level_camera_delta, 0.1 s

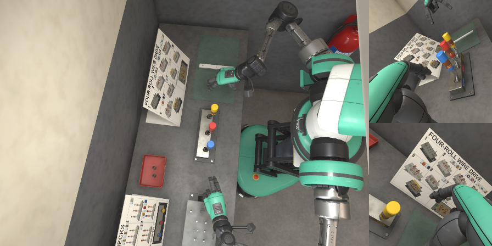R 122 1008 465, -1 100 1, -99 -1 14, 96, tips 15 -12 123, 23 104 125, 6 106 126, -10 40 66, -21 39 59. L 77 1073 21, -9 91 40, 19 41 -89, 96, tips 15 12 123, 24 -106 124, 6 -106 126, -10 -40 66, -22 -39 60. Base. Camera 1281, -5 96 29, 100 5 0

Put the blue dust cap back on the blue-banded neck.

R508497539500500500500t500500500i500502500m500500500r500500500l500500500 L500499500t500500501i500500501m500500500r500500500l500500500 B500500500
